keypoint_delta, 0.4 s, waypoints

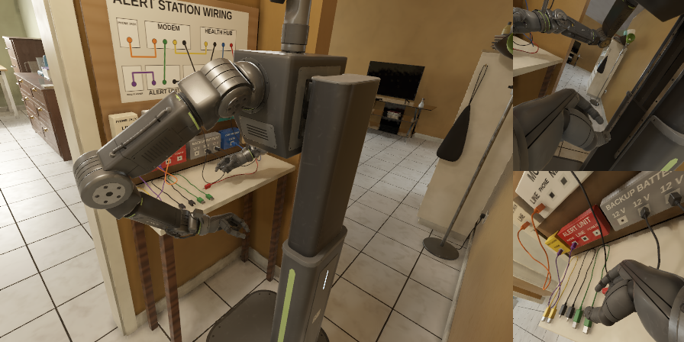R -112 475 962, -50 31 -81, -73 35 58, 16, tips 13 19 104, 13 60 105, 6 36 62, -8 34 55, -18 33 50. L -1 538 660, 87 34 -37, -41 8 -91, 6, tips 12 -26 104, 13 -53 105, 5 -36 62, -8 -34 56, -18 -33 50. Base. Camera 1386, 3 44 90, 100 -7 0

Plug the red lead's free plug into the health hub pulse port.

R461503481525601548511576552t500500500i500500500m500500500r500500500l500500499 L500500500498500496501500504t500500500i500500500m500500500r500500500l501500500
